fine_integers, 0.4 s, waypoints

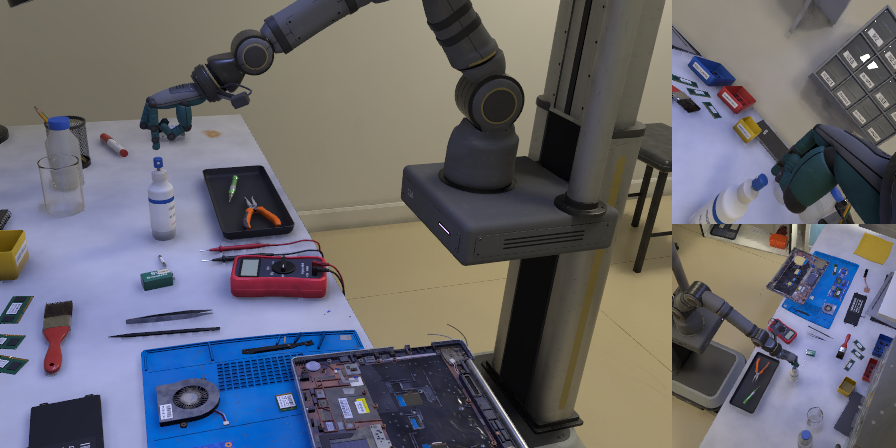R 649 -22 170, 32 -1 -95, 95 -4 32, 0, tips 18 37 68, 15 40 105, 5 37 63. Camera 685 1062 552, -28 -85 -44, -96 29 4
64871,-2231,16959,20807,20025,3351,0,1774,3745,6752,1466,3982,10450,480,3683,6281

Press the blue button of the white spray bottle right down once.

64820,-2242,14316,20808,20029,3337,0,1757,3765,6795,1464,3980,10481,487,3630,6353
